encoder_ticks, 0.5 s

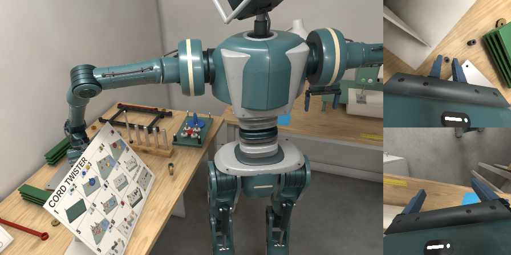R joints 69 88 -95 135 -110 72 -130, 273 -332 149, 0 0 -100, 0 100 0, 110. L joints 70 107 -126 81 103 -58 -15, 37 642 58, -36 -11 -93, -30 95 1, 24. Torso joints 485. Base. Camera -903 210 869, 84 2 -55, -3 -100 -7
2828,3049,962,3585,793,2865,574,110,2840,3264,615,2968,3215,1386,1879,24,485,0,0,2048

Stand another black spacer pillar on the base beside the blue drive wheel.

2828,3049,962,3584,793,2865,574,110,2841,3257,603,2963,3221,1397,1877,24,485,0,0,2048
